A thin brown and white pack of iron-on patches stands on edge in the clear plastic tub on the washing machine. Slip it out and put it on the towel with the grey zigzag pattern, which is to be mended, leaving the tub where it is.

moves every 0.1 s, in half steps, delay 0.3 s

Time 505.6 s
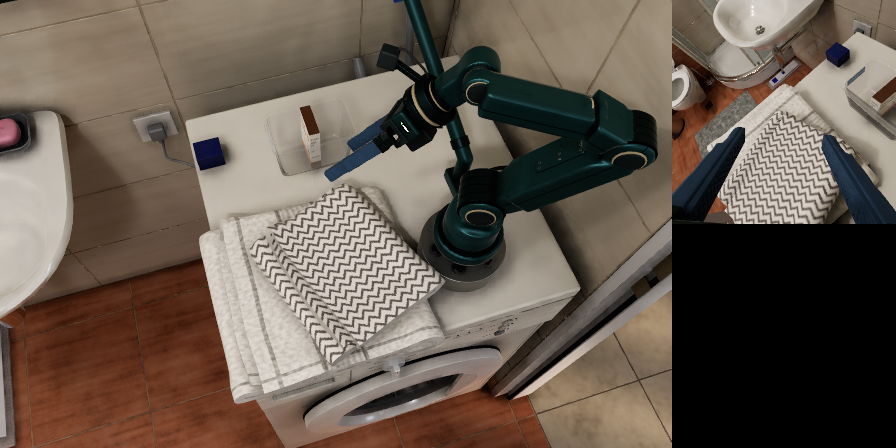C563 R501683373431572495536541584080

hold
R494504511502506498500
R486510526506512497500
R476518545513522496500
R470524559517530496495
R467528566521536495500
R467528568523540495492
R471530569523540495500
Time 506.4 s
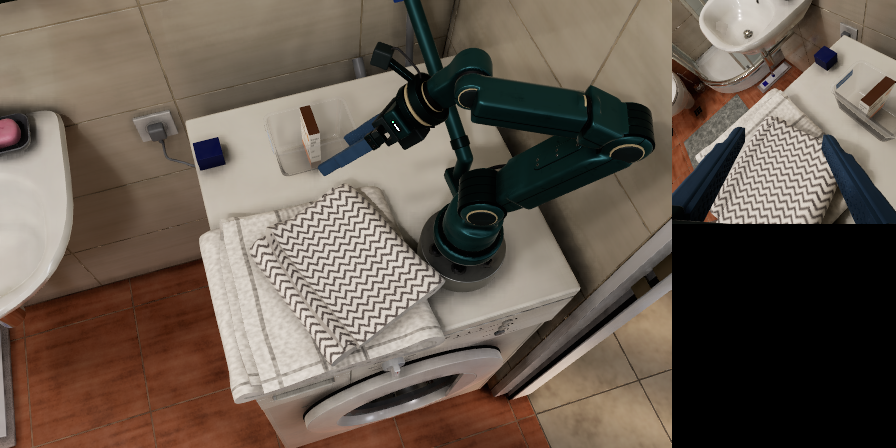C563 R498685379433574505546536582075

R473528565523540497491
R478530564523540495500
R480532562523540495493
R482534560523542495500
R484536560523542495497
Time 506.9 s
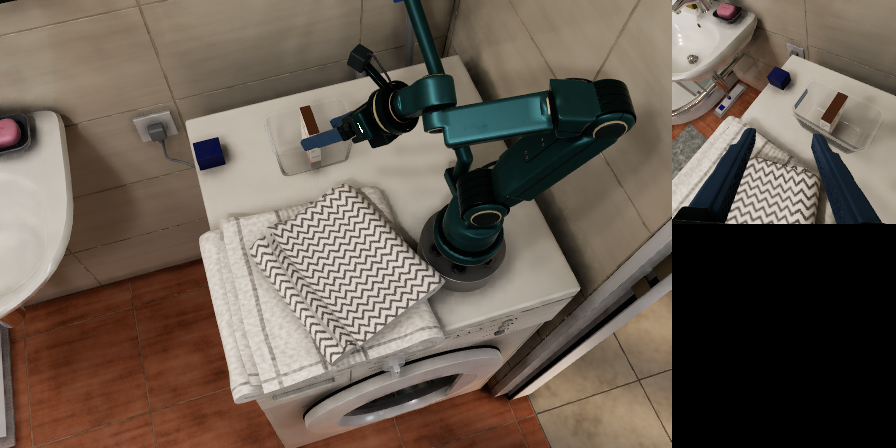C563 R492691393442574534568521570058

R488538559523542495500
R490540559523540495500
R493542556523538497500
R493542552521534497500
R496542544519530496500
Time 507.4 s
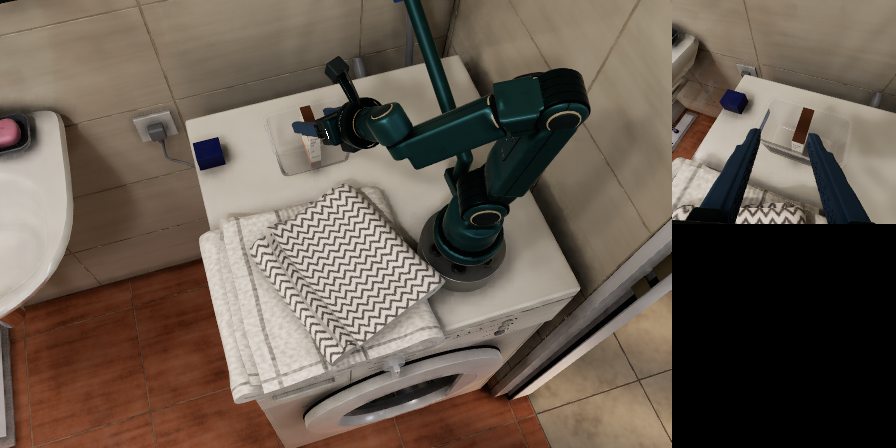C563 R489699405459568560586508550048

R497538536514526498500
R501528526510518499500
R500516516506510499500
hold
hold
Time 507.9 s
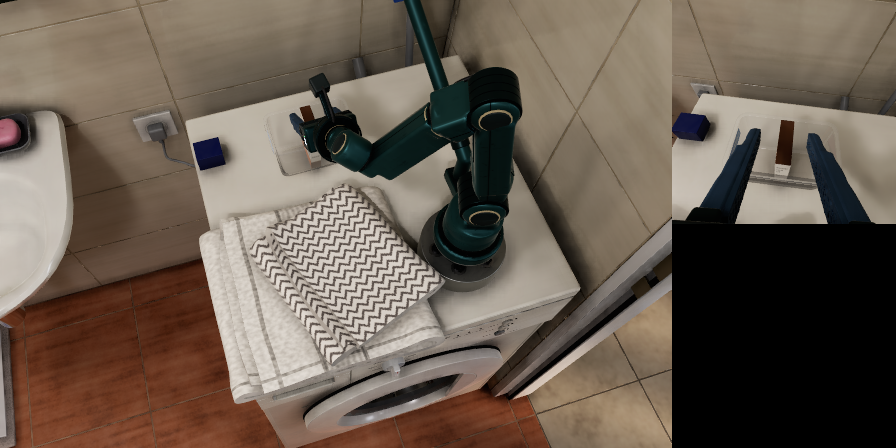C563 R488707414475561575595501531048

hold
R500502498
R500514498
R502530500500502502500
R499546504
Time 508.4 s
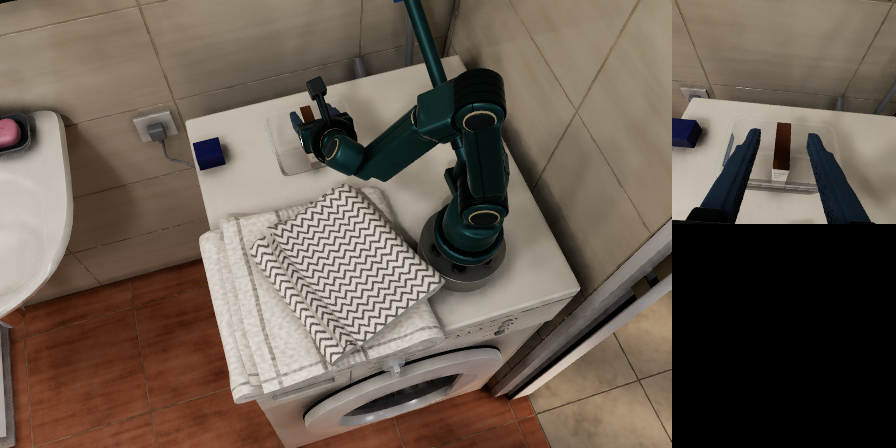C563 R488708415476560577596500530048

R499554506
R499554508
R499550510
R499542508
R497532508
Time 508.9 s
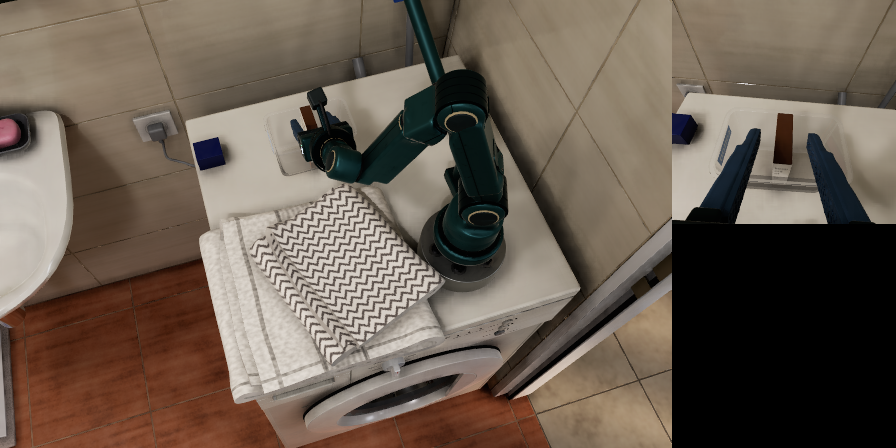C563 R488716415477560577596501529048

R499520504
hold
hold
R500500500498500500460
R500500500498500500460
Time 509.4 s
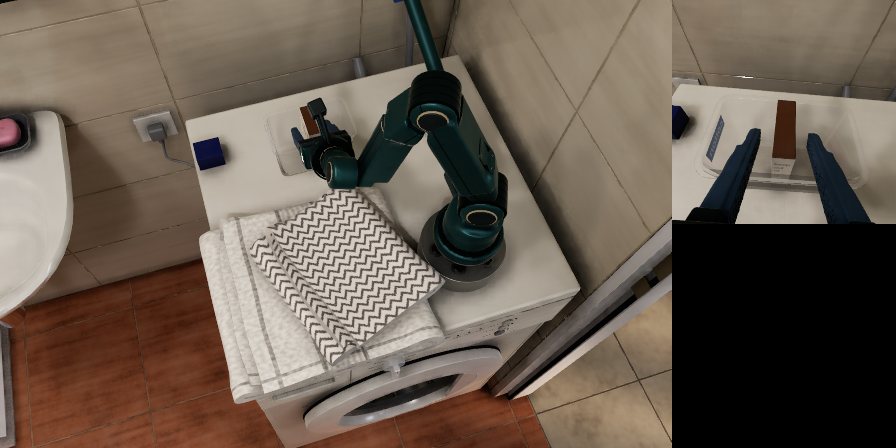C563 R488722417477560577596501529048

R500500500500500500460
R500500500500500500481
hold
hold
hold
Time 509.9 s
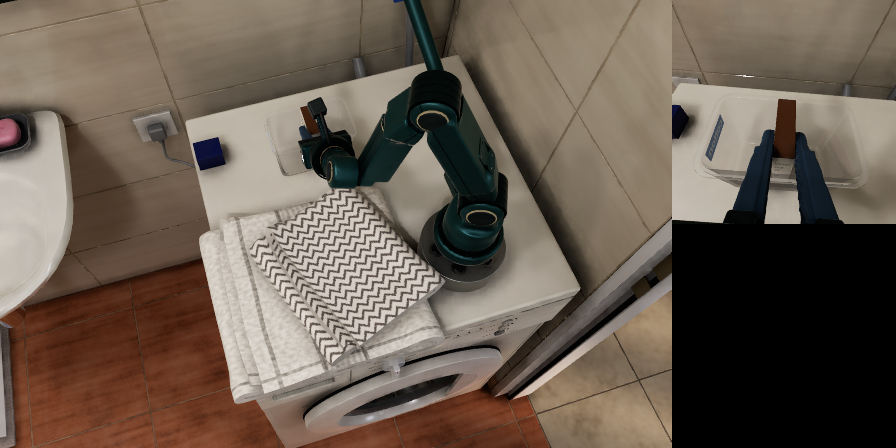C563 R488722417477560576596501529018

hold
R500478500
R500454502
R498424502
R498404500
R500392500
R500388500
R500400500
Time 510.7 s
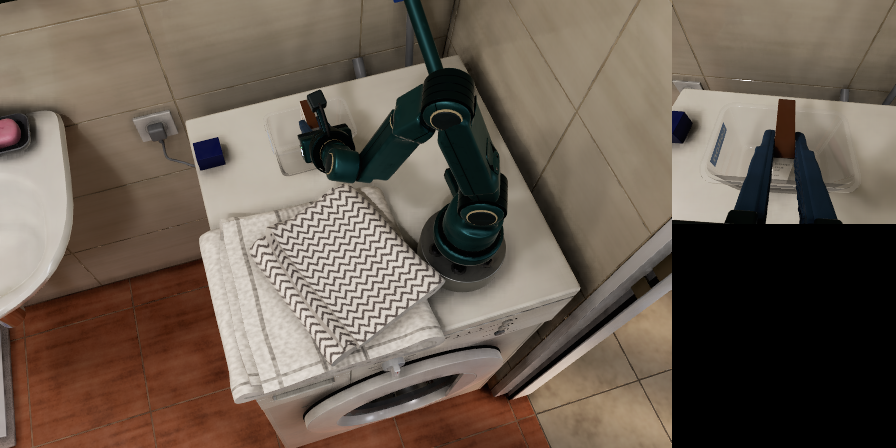C563 R488712417477560576596501529017

R500416498
R502446498
hold
hold
hold
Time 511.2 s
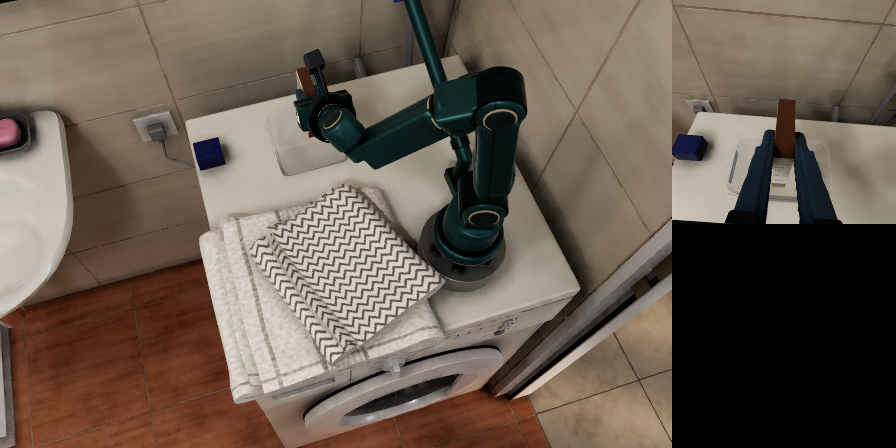C563 R488693417477560576596501529017

hold
R500494472506490489500
R498490439511476477500
R499488403519462462500
R499494381523450451500
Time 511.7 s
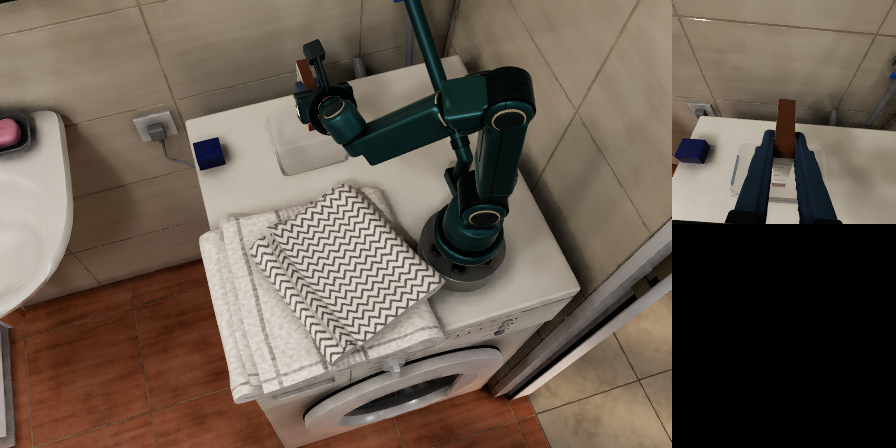C563 R488692416477560577596500529017

R503502367528442441500
R506510362530438437500
R508520362535436434500
R510528364537436432500
R514536365539436431500
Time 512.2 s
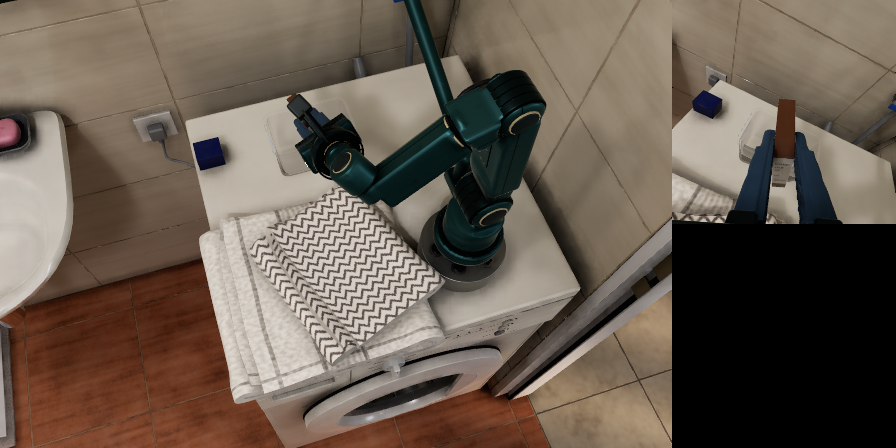C563 R488691393470556577575464555017

R517542367541436431500
R521546374541440433500
R522548382538444438500
R519544400533454448500
R519536420526464459500
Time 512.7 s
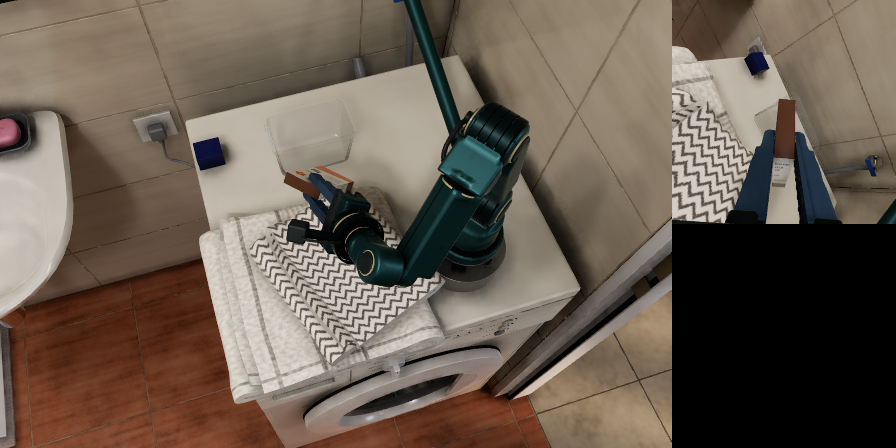C563 R491698366460550577521423561017

R513524447516476474500
hold
R501506490503496494500
hold
hold
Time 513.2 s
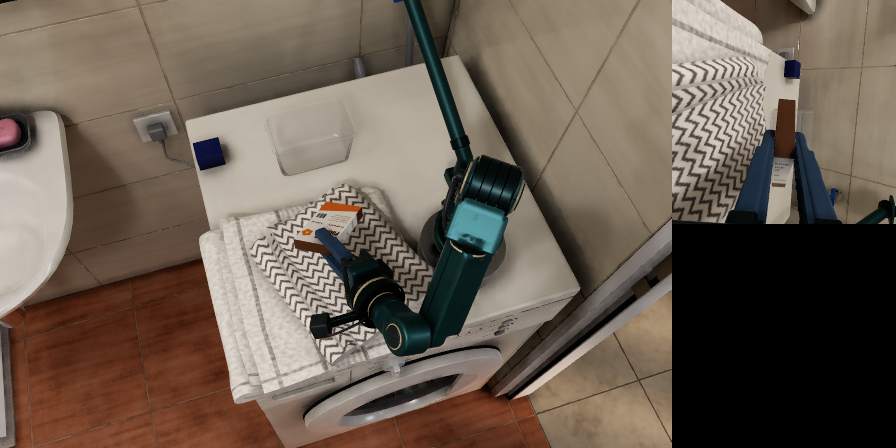C563 R494704351455548575486413547017

hold
R501508492503494494500
R502516484508490489500
R501526478510484483500
R501532478511482481500
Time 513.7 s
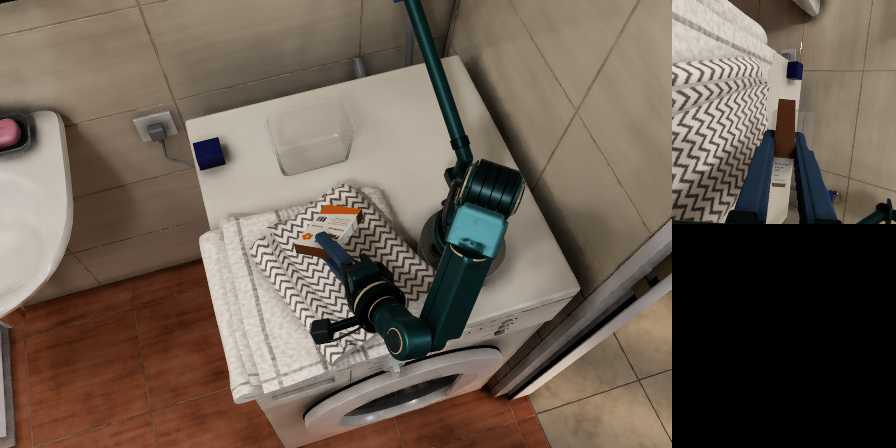C563 R494705351455548575484413546017

R501534478511482479500
R500536482511482479500
R500536484511482479500
R502536488509482481500
R501534490508484483500
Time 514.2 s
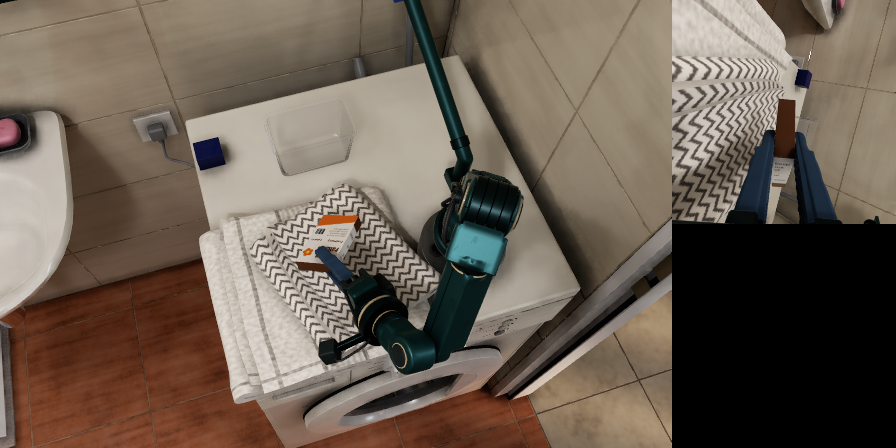C563 R494711346453548574468413537017

R501534494506488487500
R501532496
R500528498
R500520498
hold
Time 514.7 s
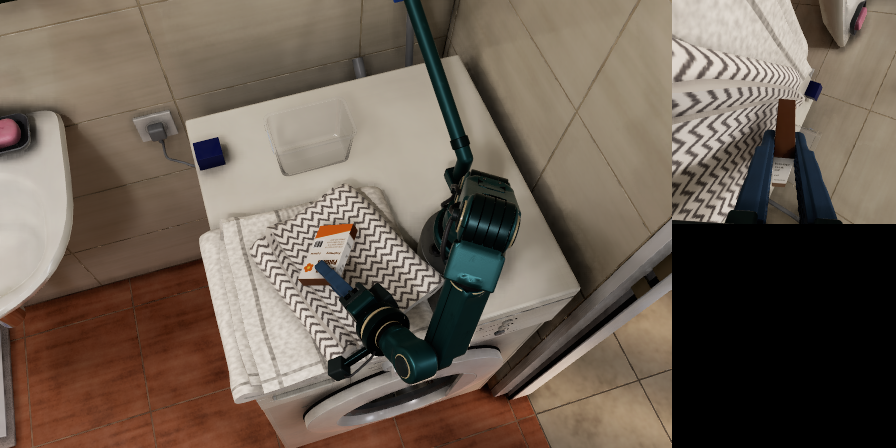C563 R494718344451549572456415528017

hold
hold
hold
R508500489500500498519
R515500476
R523498467
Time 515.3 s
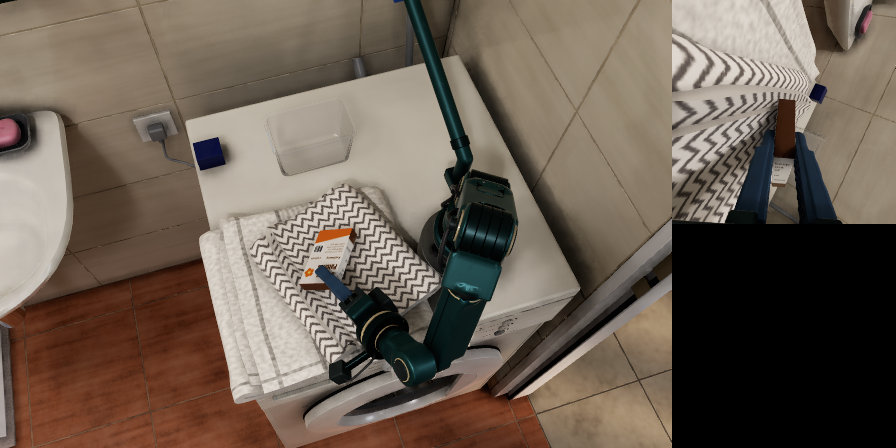C563 R494720344451550571455415528017

R525498463502500500500
R528496459
R526490457500500500511
R520468456
R511442459500500500530
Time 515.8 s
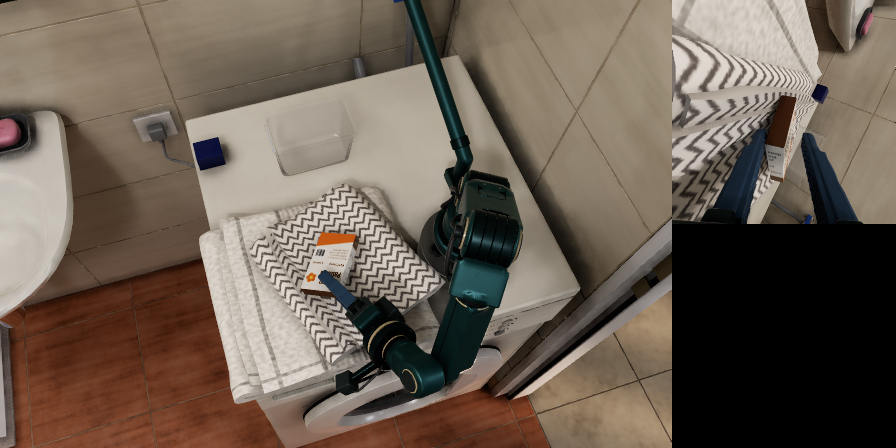C563 R498720339451550572455415527036

R500418468
R491406477500500500504
R486410486
R485422492
R488448496
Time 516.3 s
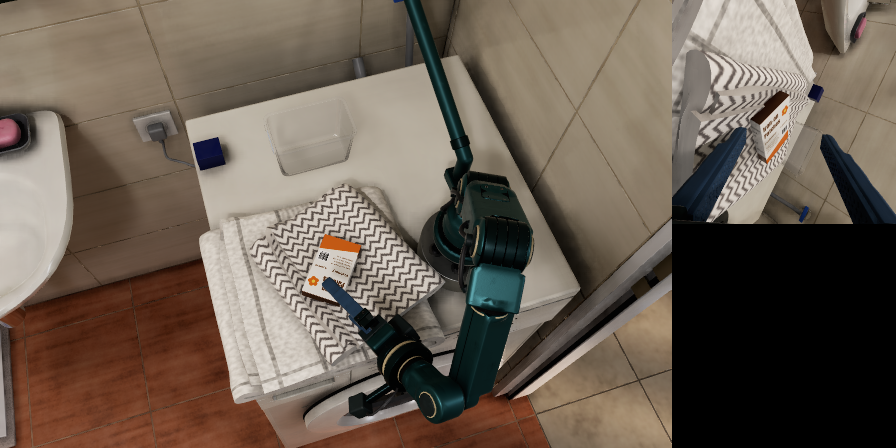C563 R501711331451550571454415527080

hold
hold
hold
hold
hold
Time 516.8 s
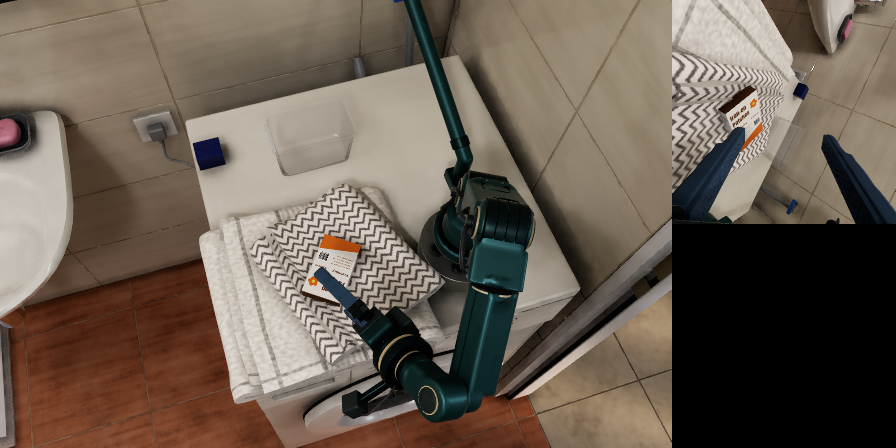C563 R498698329451550571454416528080

hold
hold
hold
hold
hold
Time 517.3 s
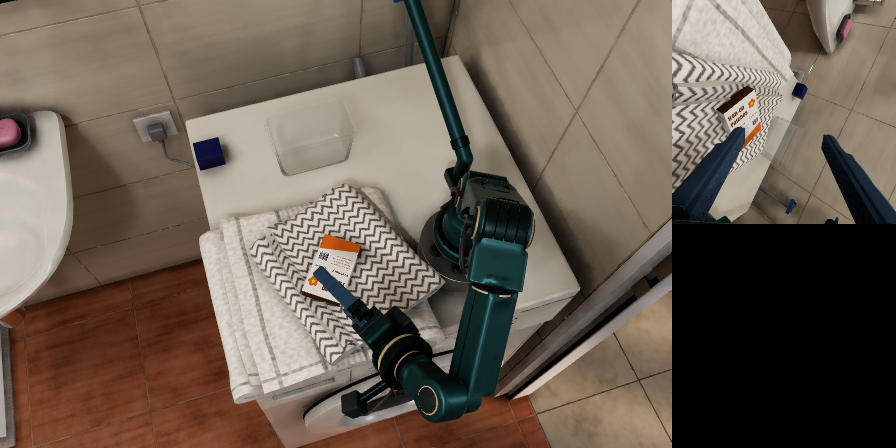C563 R498698329451550571454415528080

hold
hold
hold
hold
hold
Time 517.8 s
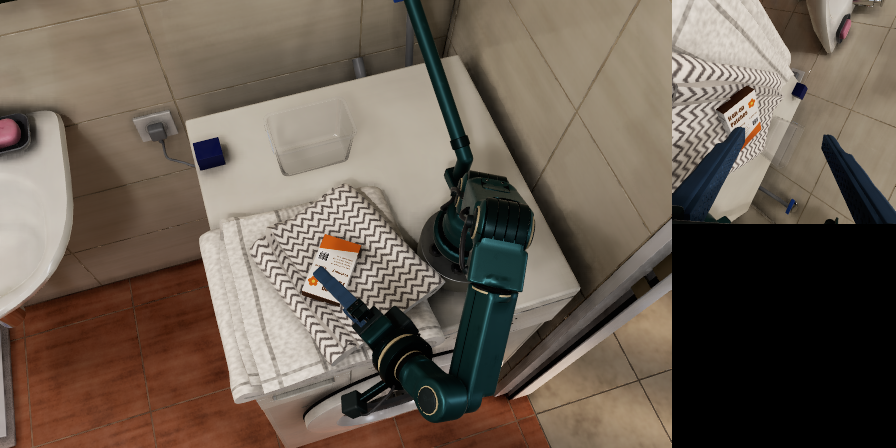C563 R498698329451550571455415528080

done
